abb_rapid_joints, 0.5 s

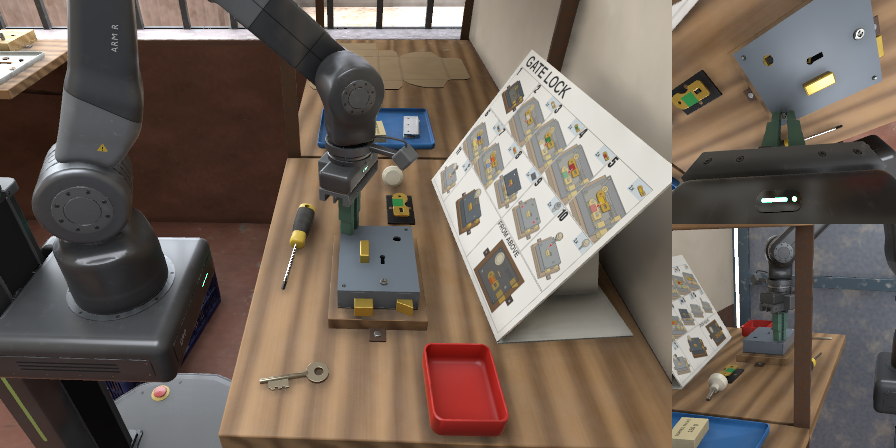R joints -20 26 109 0 45 -137, 425 64 72, 0 1 -100, -39 -92 -1, 9. Torso joints 454. Camera 436 -558 537, -4 80 -60, 100 4 -1
MoveAbsJ [-19.9,25.7,108.7,0.5,45.4,-137.5], vmax, fine, tool0;
g_MoveTo 9.0;
Set_torso [454.1];

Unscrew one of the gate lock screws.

MoveAbsJ [-19.8,25.6,109.0,0.2,45.1,-169.3], vmax, fine, tool0;
g_MoveTo 24.0;
